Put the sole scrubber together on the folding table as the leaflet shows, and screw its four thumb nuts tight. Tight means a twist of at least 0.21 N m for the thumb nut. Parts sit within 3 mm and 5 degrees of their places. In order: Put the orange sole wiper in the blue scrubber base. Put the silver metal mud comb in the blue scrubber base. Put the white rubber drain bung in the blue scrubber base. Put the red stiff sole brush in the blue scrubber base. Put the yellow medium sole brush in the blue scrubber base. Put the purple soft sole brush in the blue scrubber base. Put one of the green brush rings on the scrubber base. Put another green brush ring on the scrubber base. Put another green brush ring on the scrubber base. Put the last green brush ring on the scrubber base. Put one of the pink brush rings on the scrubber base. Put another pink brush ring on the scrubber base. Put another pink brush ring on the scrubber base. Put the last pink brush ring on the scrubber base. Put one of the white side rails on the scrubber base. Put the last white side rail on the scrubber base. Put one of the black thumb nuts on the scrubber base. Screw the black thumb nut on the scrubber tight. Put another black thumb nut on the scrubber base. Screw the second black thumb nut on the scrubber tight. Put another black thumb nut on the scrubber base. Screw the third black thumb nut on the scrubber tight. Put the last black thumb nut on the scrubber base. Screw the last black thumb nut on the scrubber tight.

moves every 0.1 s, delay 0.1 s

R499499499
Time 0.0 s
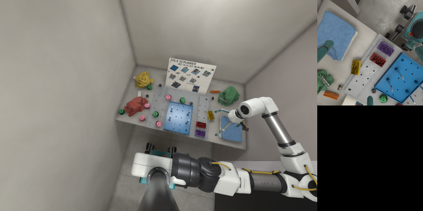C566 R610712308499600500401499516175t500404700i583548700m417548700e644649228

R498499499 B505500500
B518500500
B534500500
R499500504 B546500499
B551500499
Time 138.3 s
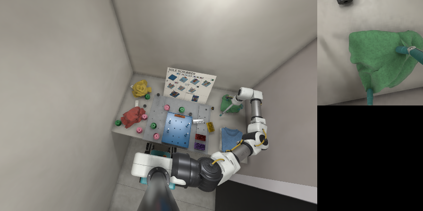C566 R663769365515599505577485562167t500372682i561535699m438536699e632680274

R498468499
R498460499
R497454499
R493456497500505501500
R487462494500511502500
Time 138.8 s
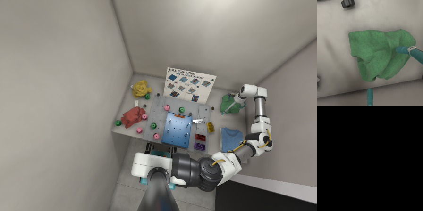C566 R663756365515599506577485562168t500372682i562536699m438536699e634675273

R480473491500517503500
R476483489500521504500
R475489488500523504500
R474492488501524504500
R474493488501524504500
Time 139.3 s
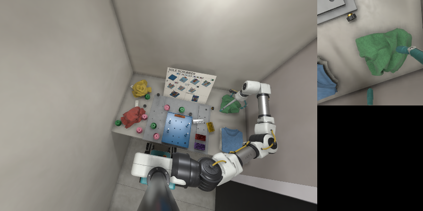C566 R656747363513599503589487544168t500372682i562536699m438536699e636673270

R474493488501524504500
R475494487500524504500
R475494488500524504500
R474494488501524504500
R474494488501524504500
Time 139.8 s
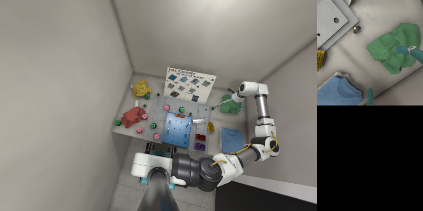C566 R646745358508600501599492511168t500372682i562536699m438536699e637673267

R475495487501523504500
R477495488500521504500
R480495490500518503500
R482495492500515503500
R485496493500512502500
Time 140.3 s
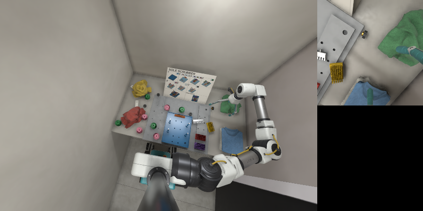C566 R637743353503600500598497478168t500372682i562536699m438536699e638674263

R489497494500510502500
R492498496500507501500
hold
hold
hold
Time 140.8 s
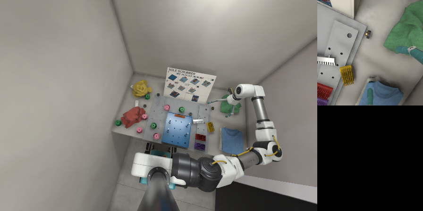C566 R633743352501600500594499467168t500372682i562536699m438536699e639674262

hold
Rt500517509
hold
Rt500517509
Rt500518507
Rt500518507
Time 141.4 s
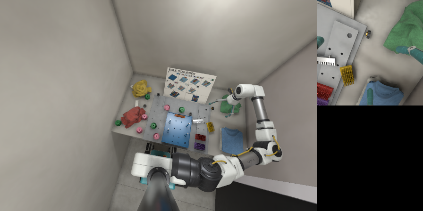C566 R633743352501600500594499467155t500391692i562536699m438536699e639674262

Rt500518506
Rt500519505
Rt500519504
Rt500519504
Rt500519503
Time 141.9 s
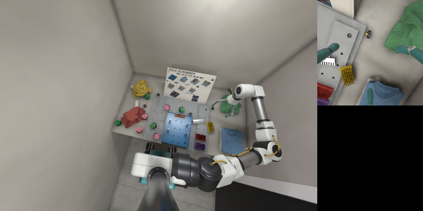C566 R633743352501600500594499467134t500423702i562536699m438536699e639674262

Rt500519502
Rt500519501
Rt500519500
Rt500519499
R496499498500502500500t500519498
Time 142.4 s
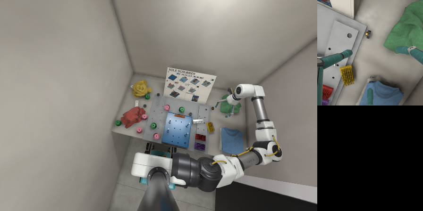C566 R633743352501600500594499467113t500454704i562536699m438536699e639674262

R492499496500505500500t500519497
R486500494500509500500t500518497
R481502492500513500500t500518496
R476503491500517500500t500518495
R473505489500520500500t500517494
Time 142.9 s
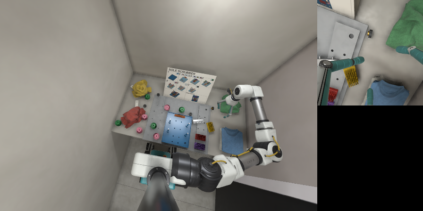C566 R630743351501600500591499459095t500481700i562536699m438536699e639674261

R470505488500521500500t500517494
R469506487500522500500t500517493
R469505488500523500500t500516492
R469505488500523500500t500516491e499508495
R469505487500523500500t500515491
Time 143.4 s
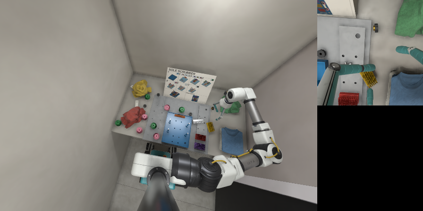C566 R618746346501600500573499432090t500512688i562536699m438536699e639676258

R468505486500523500500t500515490
R469506486500523500500t500514489
R469506487500523501500t500514489
R469506487500523501500t500513488
R469506487500523500500t500512488
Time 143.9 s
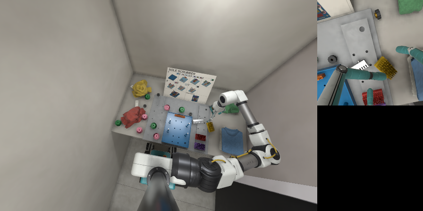C566 R607749340501600500548499412106t500536671i562536699m438536699e638679257

R470506488500522500500t500511488
R472505489500520500500t500510491
R476504490500518500500t500508493
R480503491500515500500
R484502493500512500500
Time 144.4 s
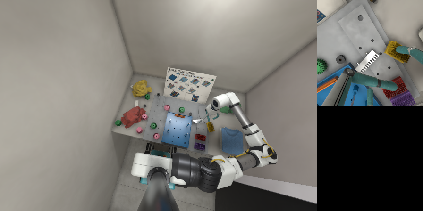C566 R596752336501600500521499402117t500552655i562536699m438536699e637682258

R488501495500509500500
R491501497500506500500
R495500498
hold
hold
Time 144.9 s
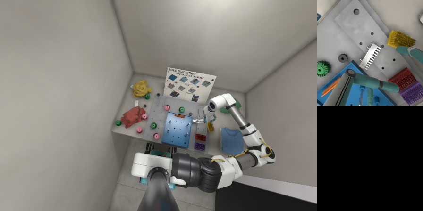C566 R592753334501600500511500401118t500553654i562536699m438536699e637683258

hold
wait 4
Ri484491501m516491501
hold
Ri484491501m516491501
Ri485491500m516491500
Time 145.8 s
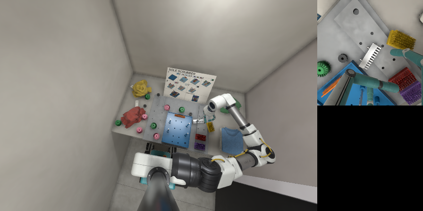C566 R592753334501600499510499401096t500553654i548528700m452528700e637683258

Ri486491500m515491500
Ri487492500m514492500
Ri488493500m512493500
Ri488493499m512493499
Ri488493499m512493499
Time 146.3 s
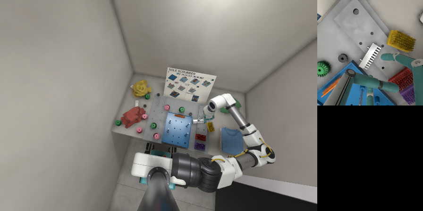C566 R592753334501600500510499401065t500553654i528516701m473516701e637683258

Ri491495499
hold
Ri498499500
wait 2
R500505500500501500500
R501512502
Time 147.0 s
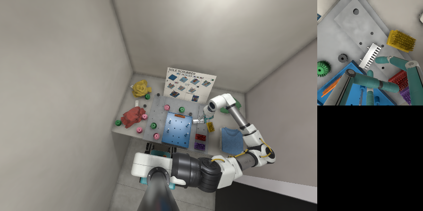C566 R592753334501600500510499401049t500553654i517510700m483510700e637683258

R502521503
R503527504500501500500
R504530504
R505530505500501500500
R504527504500501500500
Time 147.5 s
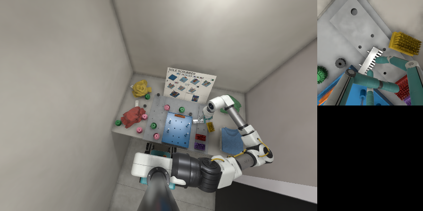C566 R594761336500600499509499400049t500553654i517510700m483510700e636686258

R503523504
R502517503
R501513502
hold
hold
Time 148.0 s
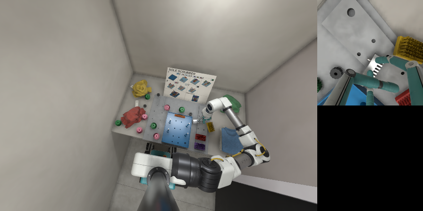C566 R596771337500600499508499400049t500553654i517510700m483510700e634689259

hold
R498503499
R498504499
Rm501499500
hold
Ri500501501
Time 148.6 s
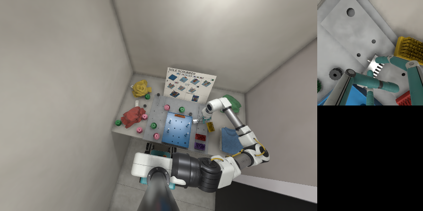C566 R596771338500600499508499400049t500553654i518510699m483510699e635689259

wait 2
R501504501500501500500
R503504504500502500500
R506504507500504500500
R508504510501505500500
R511504513501505500500i502497501
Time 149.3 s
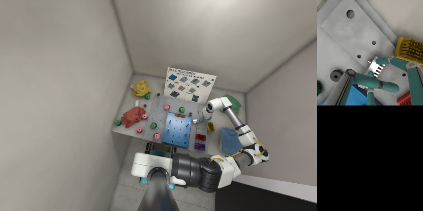C566 R597771340500600499505499400051t500553654i515512699m481513699e635690260

R512504515501506499500i504496501m504493500
R513504516501506499500i506494501m506490500
R513504517501507499500i508493502m506489500
R513503517501506499500i509495502m505490500
R513502516501506499500i508499502
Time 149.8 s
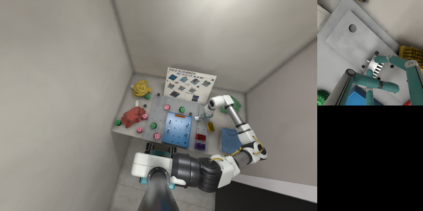C566 R602771346500600499497499400046t500553654i517507699m484507699e634691263

R514503516501506499500
R514502515500506499500i500504501m497507500
R512501514500506500500i496506500
R510497513501506500500i494503499
R510498513501507500500
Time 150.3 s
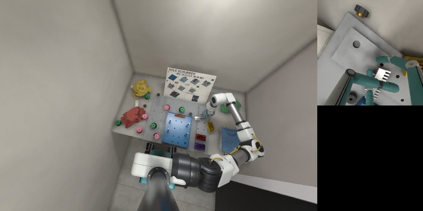C566 R607772351500600499489499401050t500553654i518511700m483510699e631691266

R510498514501507499500
R510498514500506499500
R509498513500505499500
R508498510500504500500
R506499508500504500500
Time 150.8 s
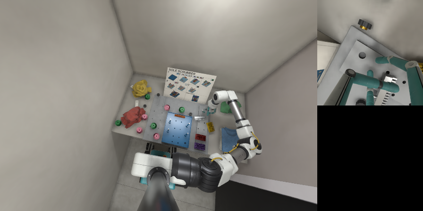C566 R611772356500600499481499402049t500553654i517510700m483510699e630692269

R504498506
R503499505
hold
hold
hold
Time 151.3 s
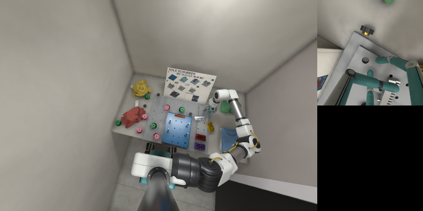C566 R613772358500600499478499402049t500553654i517510700m483510699e629692271

hold
R498495497t500438543i497498500m503498500
R497492495t500429544i502501500m498501500
R495488494t500440531i507504500m493504500
R493485492t500463507i513507500m487508500
R491484490t500475502i515508500m485509500
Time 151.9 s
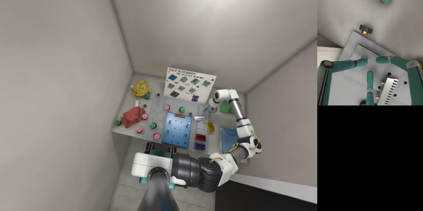C566 R612770357500600499478499402030t500484697i521512700m479512700e629691270

R489484487500498500500
R487488484500496500500
R485492483500494500500
R483495482500493500500
R482497481500492500500
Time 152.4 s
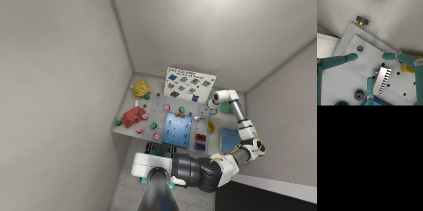C566 R607765351500600499483499401064t500462699i533519700m467520699e632689266

R482498481500492500500
R482498480500492500500
R483498481500492500500
R483499481500491500500
R483499482499492500500
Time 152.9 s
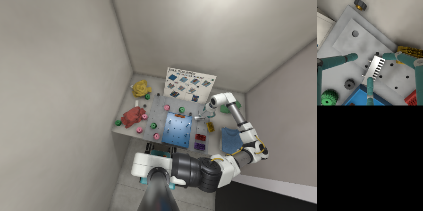C566 R601765345501600500493500400064t500462699i533519700m467520699e634688263

R485499484499493500500
R487499487499494500500
R489499490500495500500
R491499492500496500500
R493499494
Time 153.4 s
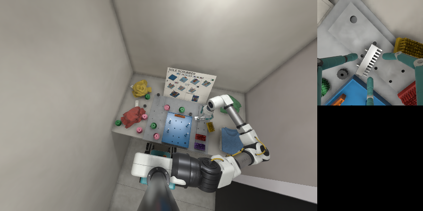C566 R596765339501600499503499400064t500462699i533519700m467520699e635688260

hold
hold
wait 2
R499502498
R499507498
R499513498
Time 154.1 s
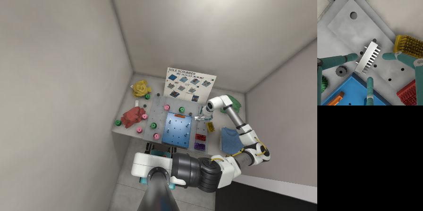C566 R595766338501600499504499400064t500462699i533519700m467520699e635688260

R499517498
R498517499
R498516499
R498512498
R499509498
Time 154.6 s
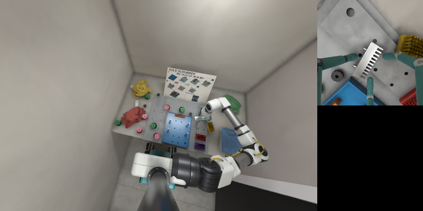C566 R595773338501600499504499400064t500462699i533519700m467520699e634690259

R499505499
R499502499
hold
hold
Rt500505500i495498500m504497500
hold
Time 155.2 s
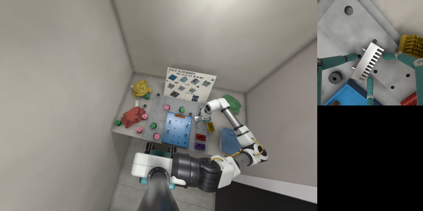C566 R595774338501600499504499400063t500463699i533519700m467519699e634691259

Ri495498500m504497500
Rt500505500i495497500m504498500
Ri495497500m505498500
Rt500505500m505498500
Rt500505500i495497500m504498500
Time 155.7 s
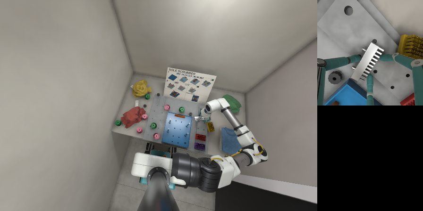C566 R595774338501600499504499400047t500470699i526516700m474515700e634691259

Rt500499500i495497500m504497500
Rt500499500m500499500
Ri495497500
Rt500504499i498498499m504498499
Rt500510498i491494497m511494497
Rt500515496i485491495m517490495
Rt500515496i484489495m519489494
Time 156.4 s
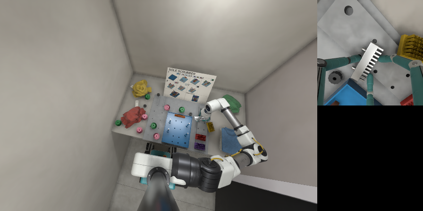C566 R595774338501600499504499400043t500470699i522514699m475514700e634691259

R500498499t500516496i487488495m514489495
R499495499t500515497i493488497m507488497
R499492499t500514497i494487497m504488498
R499492500i495487497m504487498
hold
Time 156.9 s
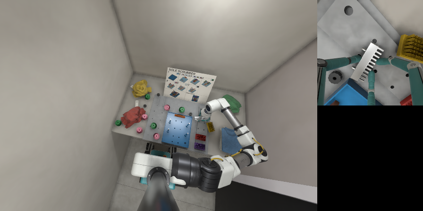C566 R595774338501600499504499400033t500471699i516513698m484512698e634691259

Rt500516496i496487497
hold
Ri497487497m503488497
hold
R501498501
R503498504500502500500i498487498m502488498
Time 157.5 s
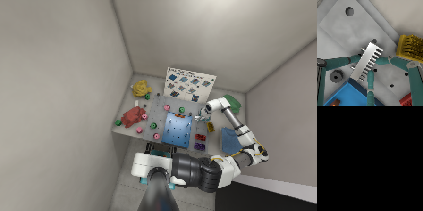C566 R595773338501600499504499400034t500470699i516511698m484511698e634690259

R507498509500505500500
R510498515500508500500
R512499519500511500500i488492495m511492495
R514499522501512500500
R515499523501513500500
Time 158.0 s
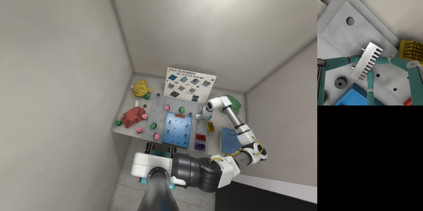C566 R598773343500600499495499400033t500470699i515512698m485512698e632691262

R515498522501512500500
R513499520500511500500
R510500517500509499500
R508501512500506499500
R505503507501504499500
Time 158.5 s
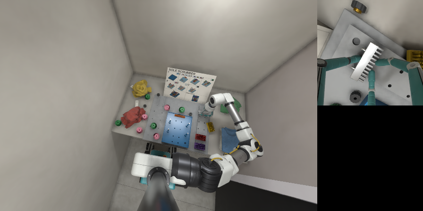C566 R604773350500600499481499402031t500470699i513512697m487512697e631692266

R503503503
hold
hold
R499499499500500500500
hold
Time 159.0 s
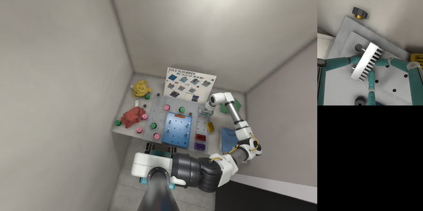C566 R606775352500600499477499403031t500470699i513512697m487512697e630693267

hold
Rt500512497i494493498m506493498
Rt500504499i498498499m502498499
Rt500499500i501500500m499500500
Rt500499500i501500500m499500500
Rt500498500i502500500m498500500
Rt500498500i502501500m498501500
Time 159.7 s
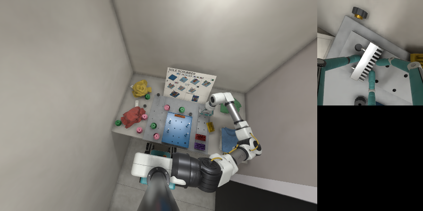C566 R606774352500600499477499403035t500468699i515514697m485513697e630693267

Rt500494500i508503500m492503500
Rt500489500i516507501m484506501
Rt500492500i516506502m485506502
Rt500497500i511503502m489504502
Rt500502500i505501501
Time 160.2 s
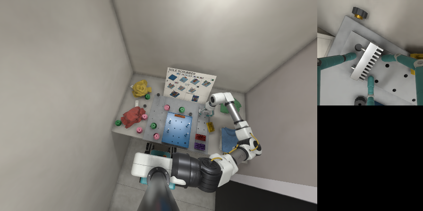C566 R606774352500600499477499403065t500458699i532520699m468520699e630693267

hold
Rm499500500
Ri501500500m499500500
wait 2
R499492500
R499485500
R499479500
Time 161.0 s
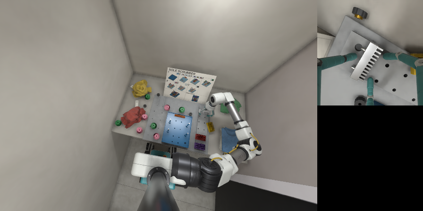C566 R606774353500600499477499403066t500460699i534520699m466520699e630693267

R499478500
R499483500
hold
hold
hold
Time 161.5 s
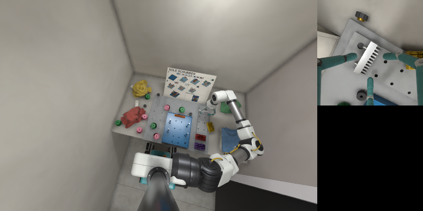C566 R606767353500600499477499403066t500460699i534520699m466520699e631691268

hold
Rt500503502i509505501m491505501
Rt500510499
Rt500510499i509505501m491505501
Rt500510498i509505500m491505500
Rt500510498i509505500m491505500
